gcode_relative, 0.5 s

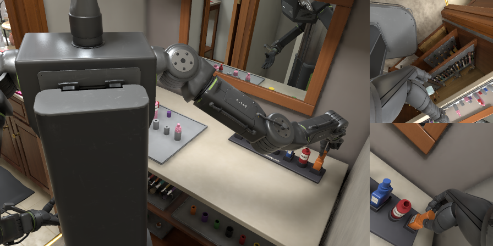R 77 -807 929, -2 0 -100, 52 -85 -1, 15, tips 12 24 104, 20 51 105, 5 54 105, -8 36 47, -19 35 43. L 146 114 815, 64 -73 22, -5 25 97, 81, tips 13 10 103, 18 -89 104, 3 -90 105, -11 -90 102, -24 -88 86. Base. Camera -620 -2 1621, 78 -28 -56, -28 -96 8

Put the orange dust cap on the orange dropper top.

T1 G91 G1 X0.2 Y0.5 Z-9.6 A0.0 B0.0 C0.0 S0.1
T1 M100 (thumb) 0.0 4.5 -2.0
T1 M100 (index) -0.3 -1.7 -0.4
T1 M100 (middle) -0.3 -1.7 -1.3
T2 G91 G1 X-0.1 Y0.4 Z0.0
